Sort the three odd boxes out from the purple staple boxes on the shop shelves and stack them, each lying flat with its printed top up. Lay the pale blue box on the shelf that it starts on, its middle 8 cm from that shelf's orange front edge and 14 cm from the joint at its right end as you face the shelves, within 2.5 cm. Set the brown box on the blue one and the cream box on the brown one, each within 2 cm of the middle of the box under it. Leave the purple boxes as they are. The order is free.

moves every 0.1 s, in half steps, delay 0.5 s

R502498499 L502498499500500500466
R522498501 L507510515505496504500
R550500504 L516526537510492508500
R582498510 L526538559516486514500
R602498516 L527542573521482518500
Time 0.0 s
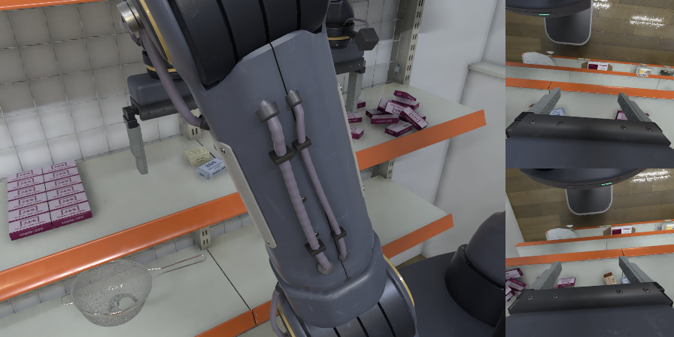C531 R531573419500600500413500451110e606502400 L473573384500600500413500451110e495503310

R607498516 L527540577524480520500
R603500511 L525536581527480521500
R588500508 L524530584527480521500
R571500507 L522528583526480522500
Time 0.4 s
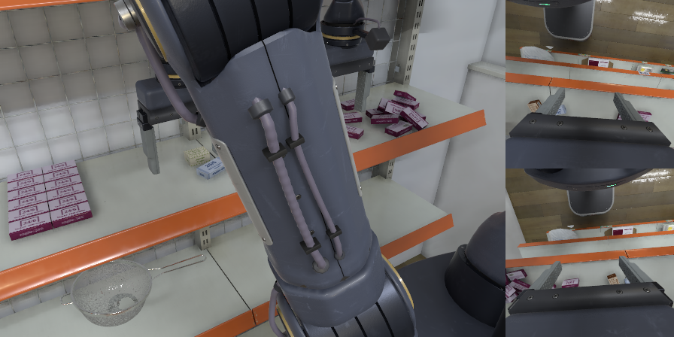C531 R537573420500600500413500451110e610502399 L474576389496600504415499447086e495503312

R545498505 L519528587526480522500
R522498501 L516526589526482519500
L508530585521486515500
L502536574513492509500
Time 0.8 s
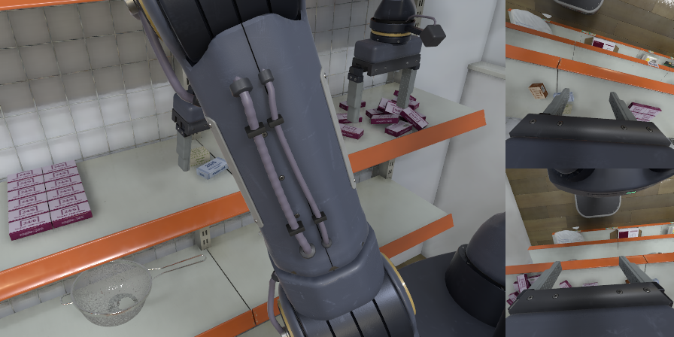C531 R558573423500600500413500451110e627502392 L479585406481596519424498436076e493502319

L492538555
L486536537
L486526518
L493514507
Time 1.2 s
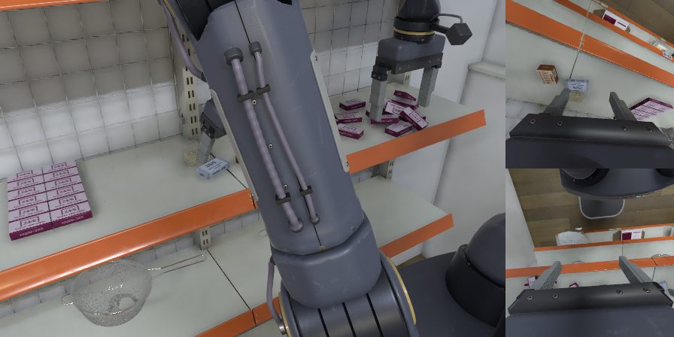C531 R566573424500600500413500451110e634503387 L483591424465588531433499426076e494503334

hold
hold
hold
hold
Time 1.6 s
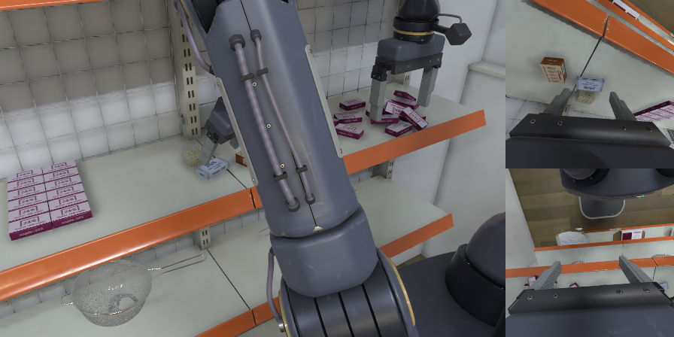C531 R566573424500600500413500451110e634503387 L481599434462587533435500424076e495506348

R501498497 L501496497
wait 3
L492520505
L482540513500502500500
L480546517
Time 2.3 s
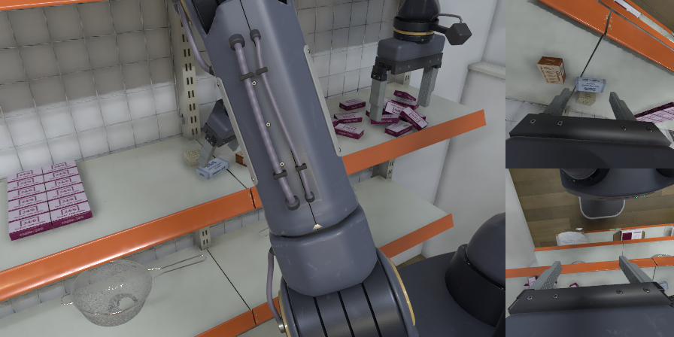C531 R566573424500600500413500451110e634503387 L481599435462586533435500424076e495507350

L485530514
L493516504
L497504499
R501498497
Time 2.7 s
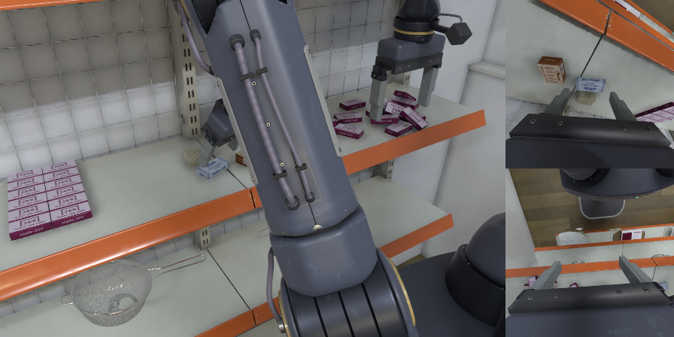C531 R566573424500600500413500451110e634503387 L480600435462586533435500424076e495507351

hold
L502498499500500500482
hold
hold
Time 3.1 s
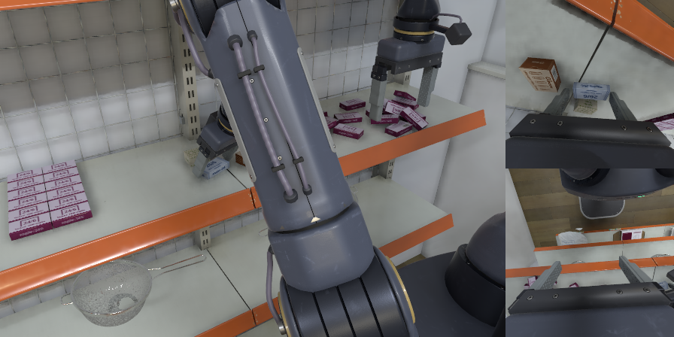C531 R566573424500600500413500451110e634503387 L477608438462587533434500425076e494510356

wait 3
L501500497
hold
hold
L501500497500500500490
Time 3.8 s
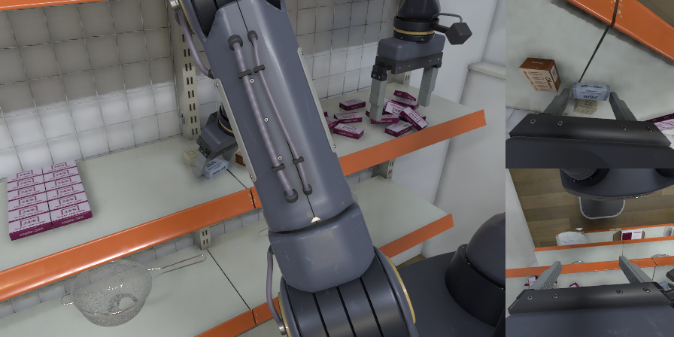C531 R566573424500600500413500451110e634503387 L477608438462587533434500425076e494510357

hold
hold
L494478487500502500500
L485458476500506500500
L465456463500516500500
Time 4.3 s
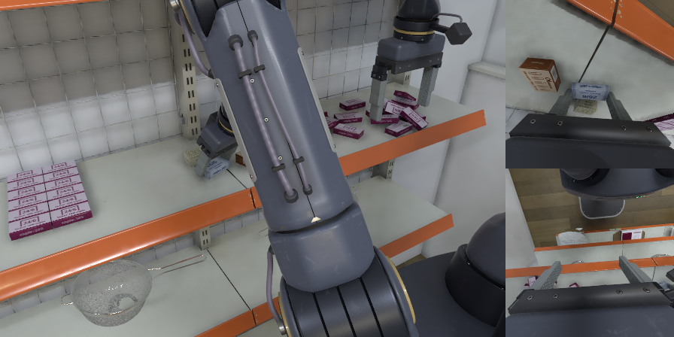C531 R566573424500600500413500451110e634503387 L477608438462586533434500425064e494510357

L446472451500526500500
L435488446500532500500
L438496447500532500500
L443500451500528500500
L452502454500524500500
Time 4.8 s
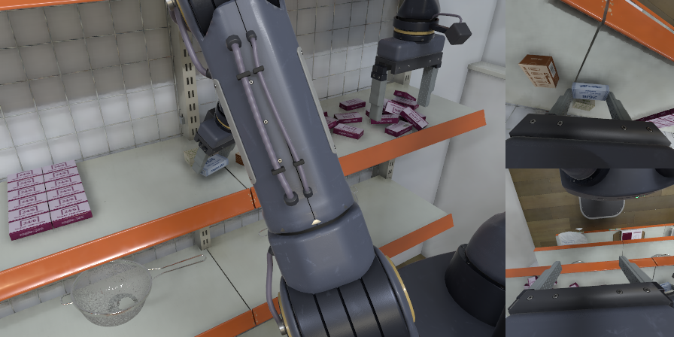C531 R566573424500600500413500451110e634503387 L476604436463586534433500426064e493508352

L466508465500514500500
L477514472
L490512485
hold
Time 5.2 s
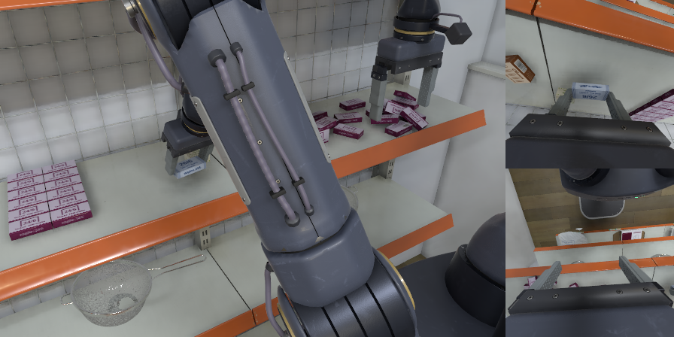C531 R566573424500600500413500451110e634503387 L464601426470587540419500441064e487506338

hold
hold
L500510500
L500520500500502500500
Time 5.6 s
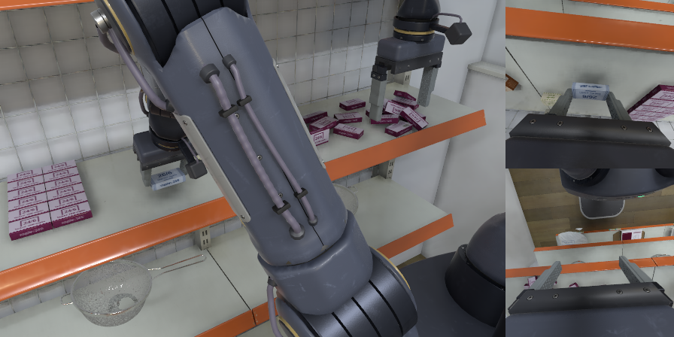C531 R566573424500600500413500451110e634503387 L456602419475587543413500450064e484507331

L502522499
L502514499
L503510498
L502506499501500502526
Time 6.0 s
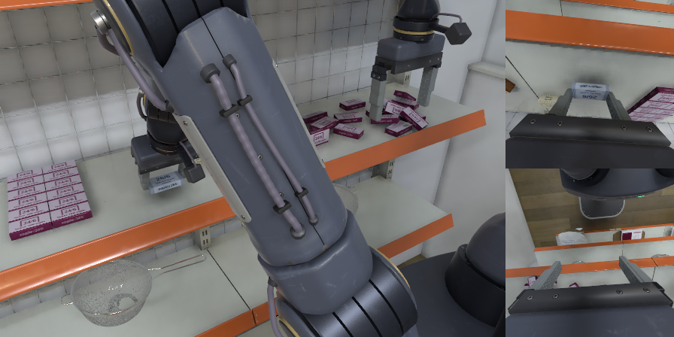C531 R566573424500600500413500451110e634503387 L456603418475587543413500450064e484507331

hold
hold
hold
hold
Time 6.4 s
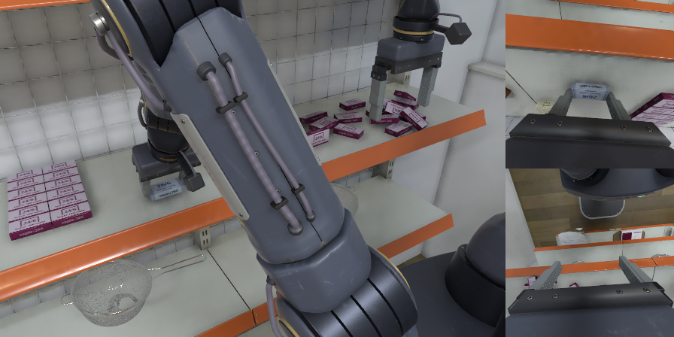C531 R566573424500600500413500451110e634503387 L456607418476587544413500451064e483507333

hold
hold
hold
L509474487
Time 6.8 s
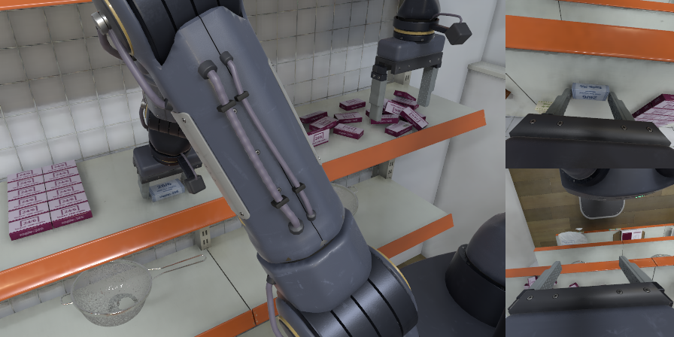C531 R566573424500600500413500451110e634503387 L456608419475586544413500451078e483507334

L518452479500498500500
L541448491500492500500
L563462514499486498472
L583480538500480500500
L590494550500476500500
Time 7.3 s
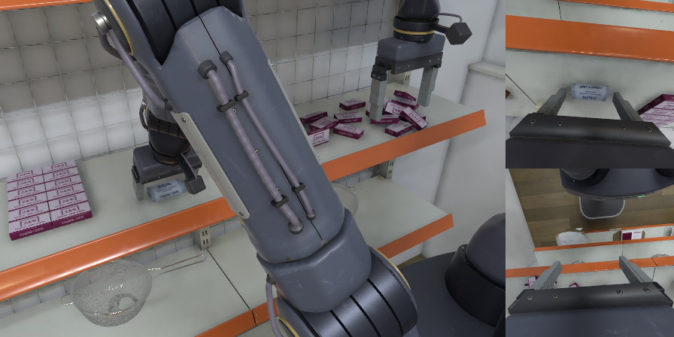C531 R566573424500600500413500451110e634503387 L456608419475586544413500451090e483507334

L591504554500476500500
L587502556500476500500e520508577
L585498553500478500500
L578494548502480499500
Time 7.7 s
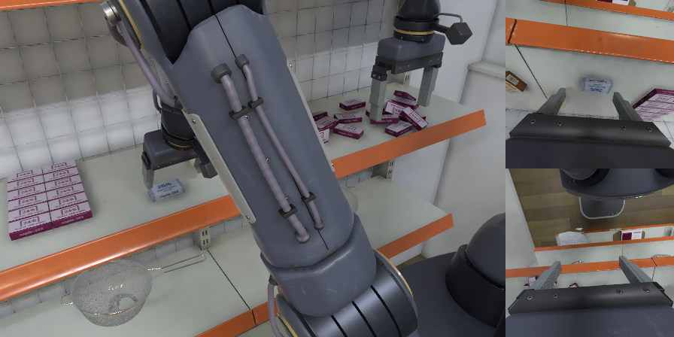C531 R566573424500600500413500451110e634503387 L463599418473587542415500447090e488505329

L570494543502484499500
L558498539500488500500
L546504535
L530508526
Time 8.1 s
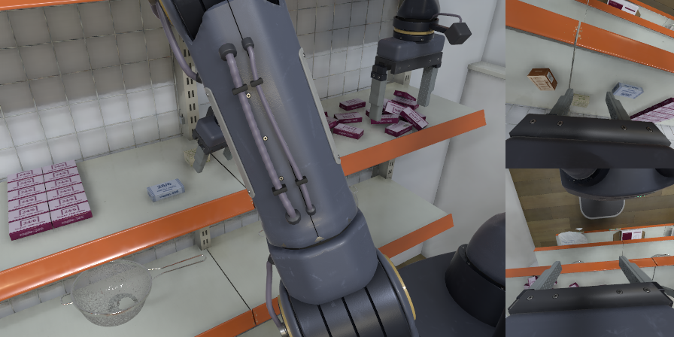C531 R566573424500600500413500451110e634503387 L481599429466587537426500433062e492505342

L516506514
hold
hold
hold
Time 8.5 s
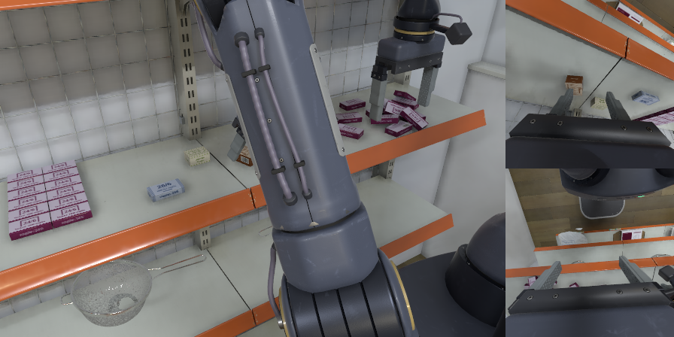C531 R566573424500600500413500451110e634503387 L496598438462587533434500425062e498507355

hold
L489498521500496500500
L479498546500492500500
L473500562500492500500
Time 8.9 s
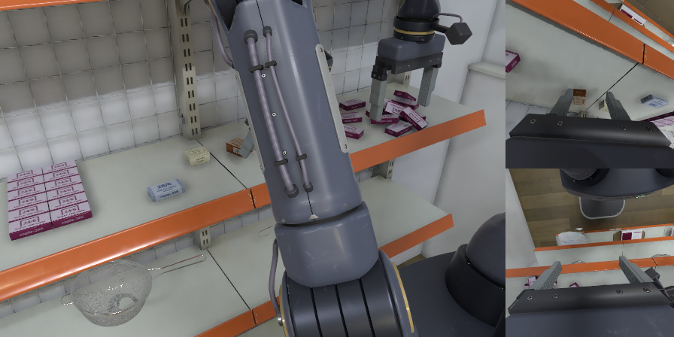C531 R566573424500600500413500451110e634503387 L500600442462587532435500424062e501509359

L473506562500494500500
L473518548502496499500
L476528529
L482530516
L489526509501500502500
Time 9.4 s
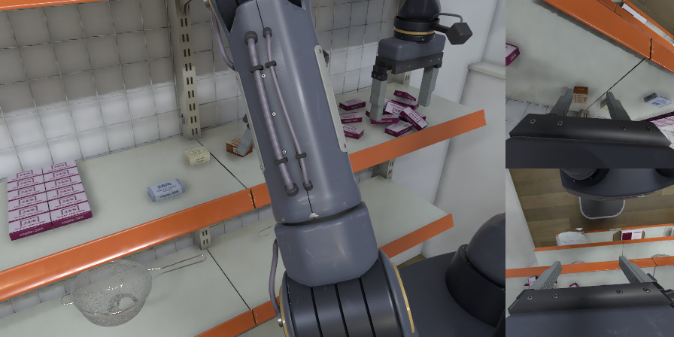C531 R566573424500600500413500451110e634503387 L498600447461587531437500423062e501511363

L495514503
hold
hold
hold
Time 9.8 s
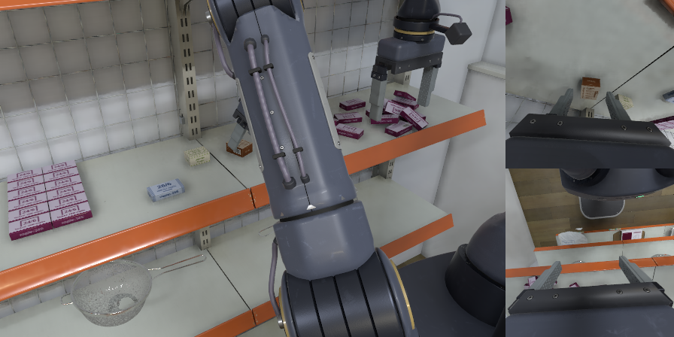C531 R566573424500600500413500451110e634503387 L492603457461587530439500420062e500516371

L499498498500500500467
hold
hold
hold
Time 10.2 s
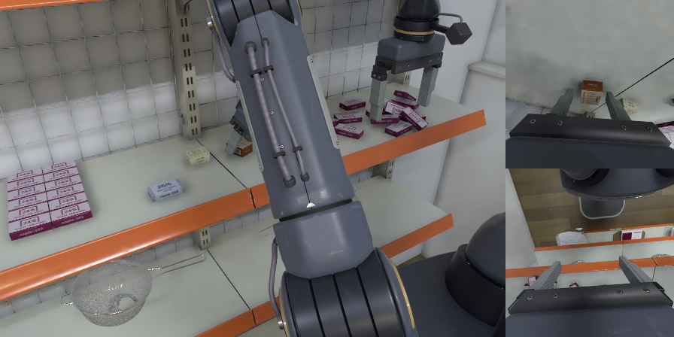C531 R566573424500600500413500451110e634503387 L491607459460587530439500420062e500518374

hold
hold
hold
hold
hold
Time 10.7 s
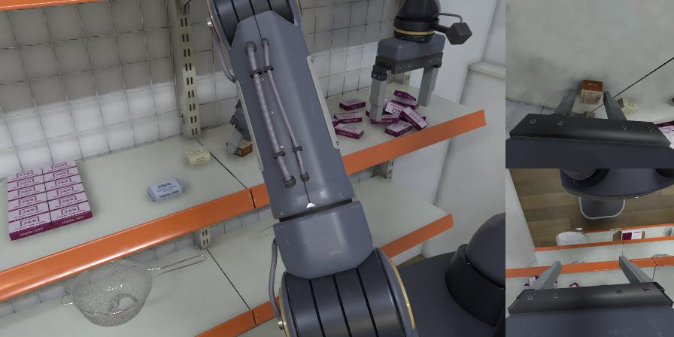C531 R566573424500600500413500451110e634503387 L491607459460587530439500420045e500518374

L501498497500500500490
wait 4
L497482492
L492464484502502499500
L482456471502506499500
L473462458500510500500
L471470457500510500500
L473478460500508500500
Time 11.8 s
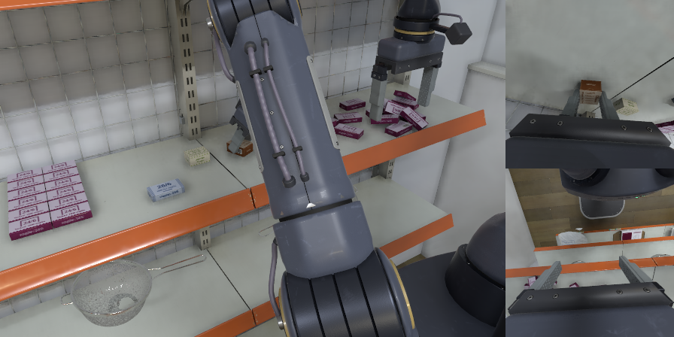C531 R566573424500600500413500451110e634503387 L491607459460587530439500420036e500518374

L483490477
L494494490498502501500
L501498497
hold
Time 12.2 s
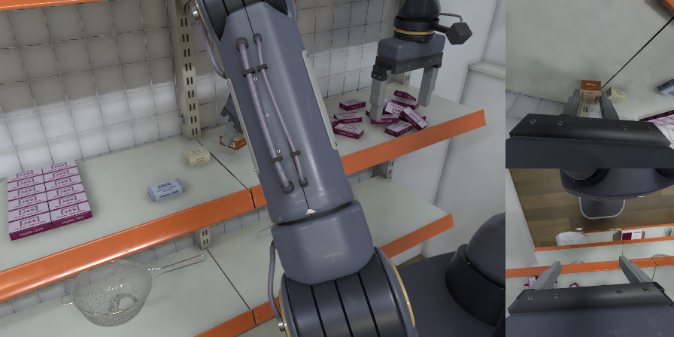C531 R566573424500600500413500451110e634503387 L487599452462587533435500424036e497514366

L497498495502502499500
L476500473502508499500
L454500449500516500500
L435500430500524500500
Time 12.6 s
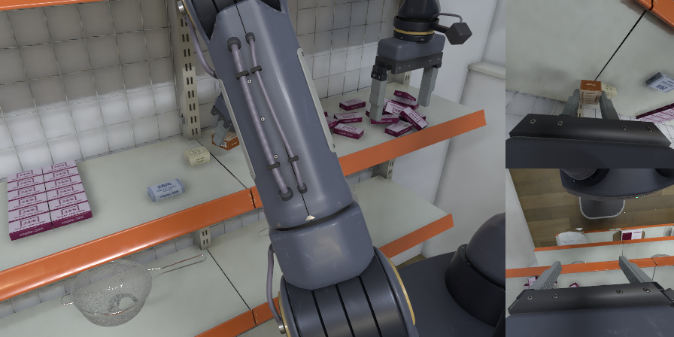C531 R566573424500600500413500451110e634503387 L484597449463587533433500425036e495511360

L430500423500526500500
L429500422500526500500
L435500423500526500500
L442500430500522500500
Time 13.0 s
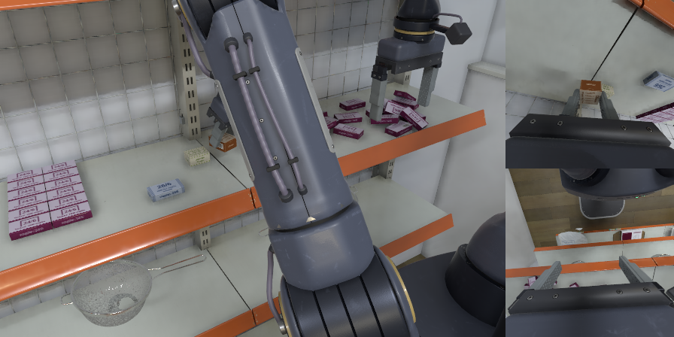C531 R566573424500600500413500451110e634503387 L482597447464587534432500427036e494510358

L448502440500516500500
L457504454500510500500
L467506466
L483504480
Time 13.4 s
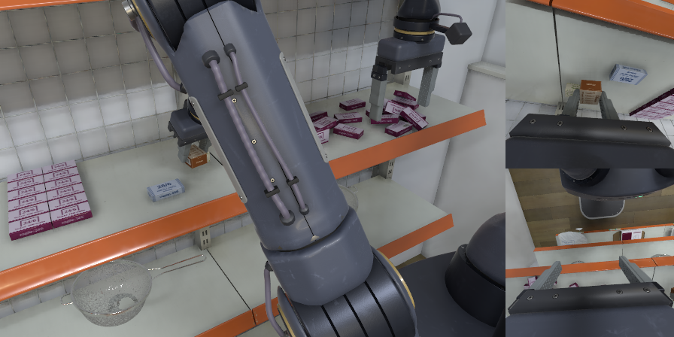C531 R566573424500600500413500451110e634503387 L466598430471587541418500442036e487507341

hold
hold
hold
hold
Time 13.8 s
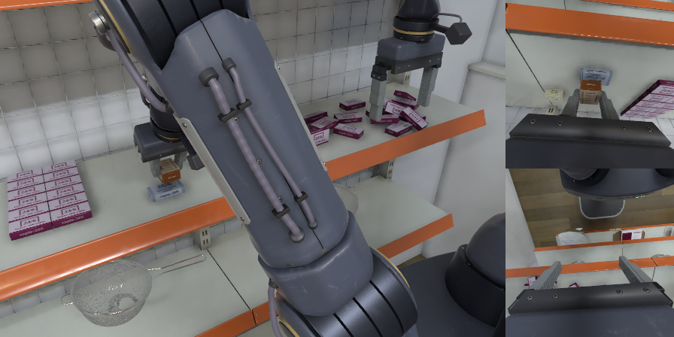C531 R566573424500600500413500451110e634503387 L457598419476586544413501451036e484506329

L504508500
L506516498
L505520497
L502516496
L502510499
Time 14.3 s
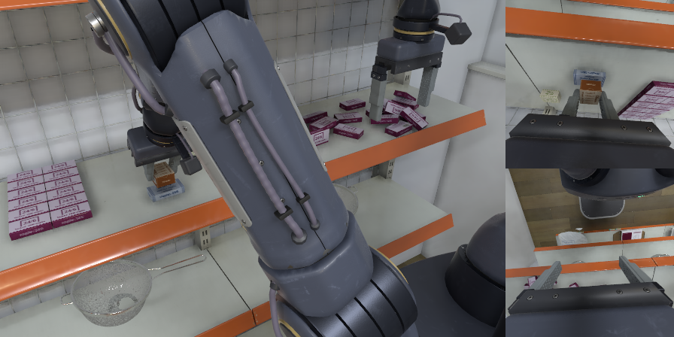C531 R566573424500600500413500451110e634503387 L455599418476587544413500451036e484506328

L502506499500500500526
hold
hold
hold
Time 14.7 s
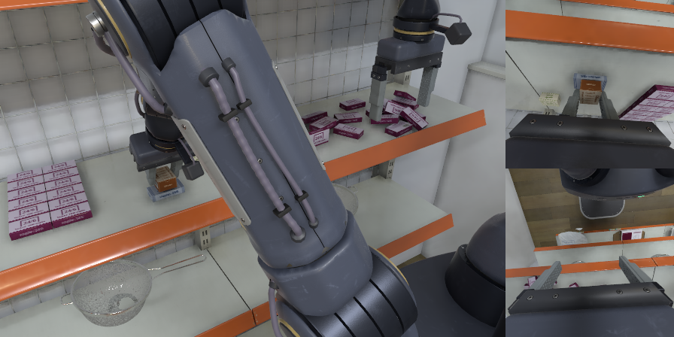C531 R566573424500600500413500451110e634503387 L456601418476587544413500451036e484507329

hold
hold
hold
hold
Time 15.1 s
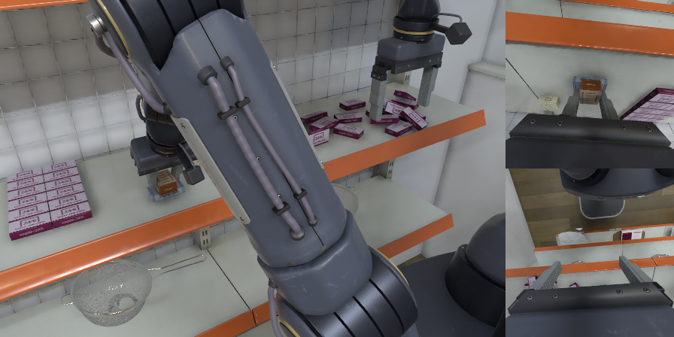C531 R566573424500600500413500451110e634503387 L456603418476586544413500451036e483507330

L510478489501500502511
L520456483
L535440499504500502500
L546440528507500503500
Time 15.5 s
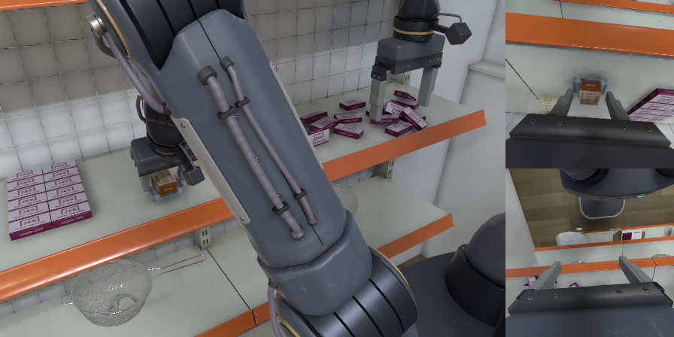C531 R566573424500600500413500451110e634503387 L456604418476587544413500451062e483507330

L551458558508500505500
L547480574509500506500e492506548
L542500582509500506500
L536512579509500504500
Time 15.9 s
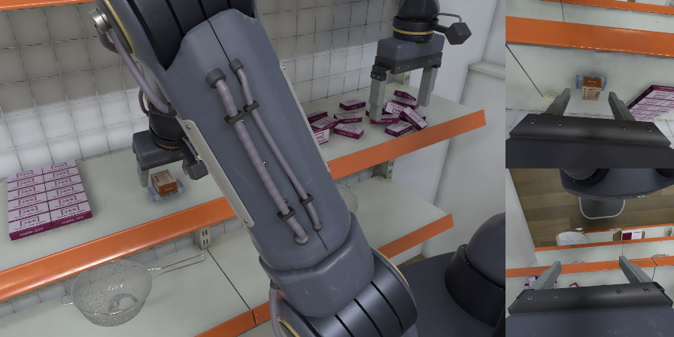C531 R566573424500600500413500451110e634503387 L458598416475586544413500451073e486506327

L525522569507502503500
L512530554507502503500
L501532539
L495528527
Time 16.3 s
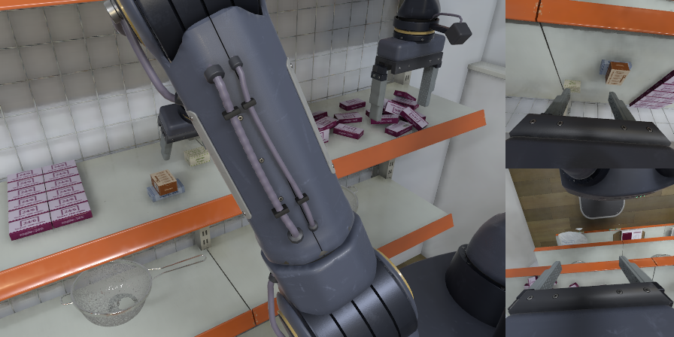C531 R566573424500600500413500451110e634503387 L468591428472583549413500451073e487505329

L496514512
L499504503
hold
hold
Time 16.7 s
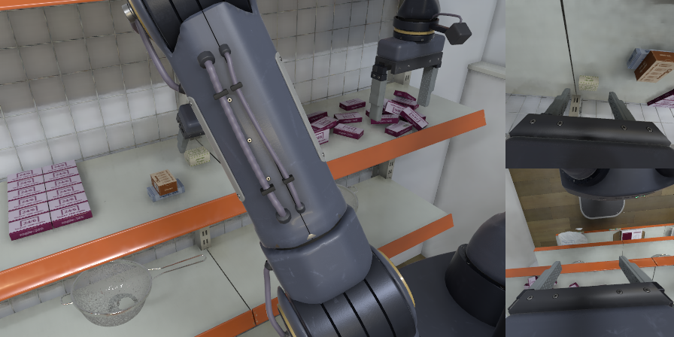C531 R566573424500600500413500451110e634503387 L472597442471580553413500451073e486508343

L492516510
L485530521
L484534524
L489524521
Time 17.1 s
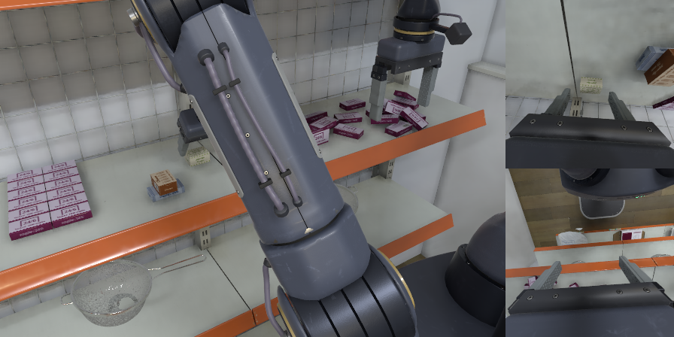C531 R566573424500600500413500451110e634503387 L471600445471580553413500451073e486510348

L496512509
L498504501
hold
hold
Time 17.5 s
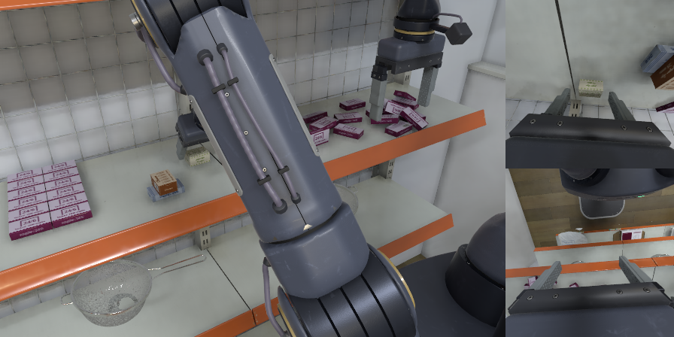C531 R566573424500600500413500451110e634503387 L469604448471580553413500451073e485511352

L502498499500500500467
hold
hold
hold
hold
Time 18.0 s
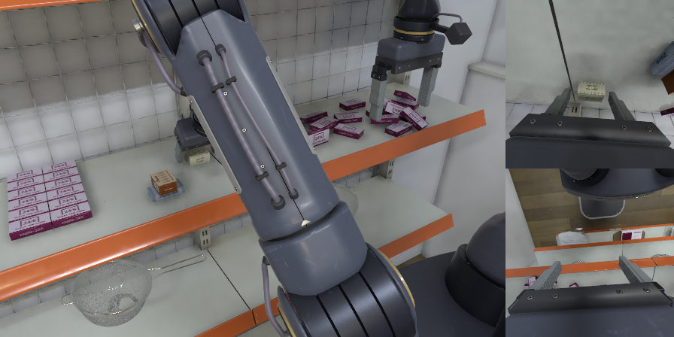C531 R566573424500600500413500451110e634503387 L468607450471580553413500451073e484513355

hold
hold
hold
L501470490500500500490
L500442477
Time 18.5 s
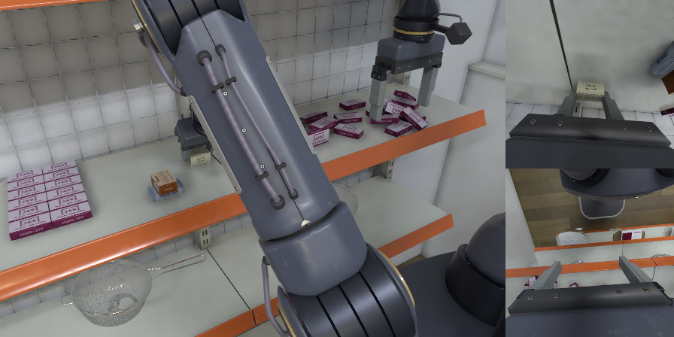C531 R566573424500600500413500451110e634503387 L468607450471580553413500451047e484513356

L491430451
L478436427
L466456408
L460478402
L460490410
L463494422498498501500
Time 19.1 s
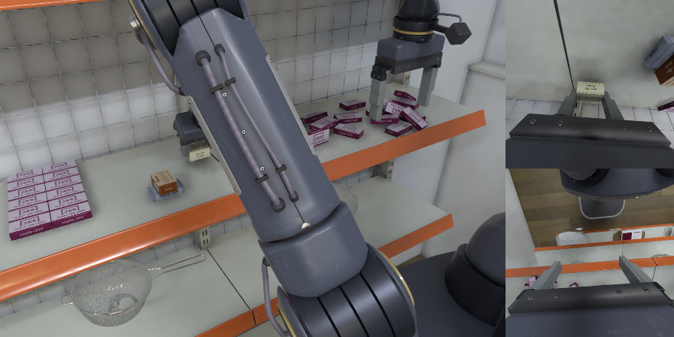C531 R566573424500600500413500451110e634503387 L468601448471580553413500451046e484511351

L474500443
L482506457
L491506475
hold
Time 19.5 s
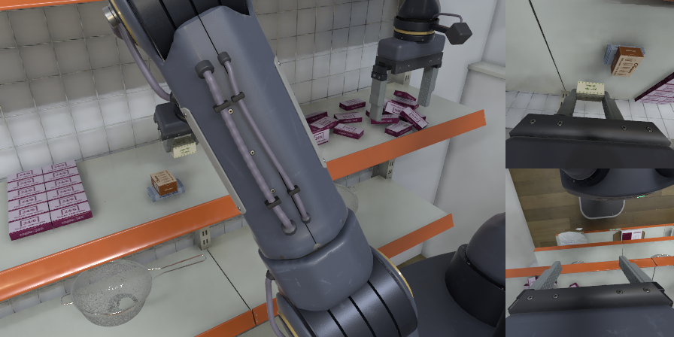C531 R566573424500600500413500451110e634503387 L462592431471580553413500451046e485506333

hold
hold
L502508499
L502520499
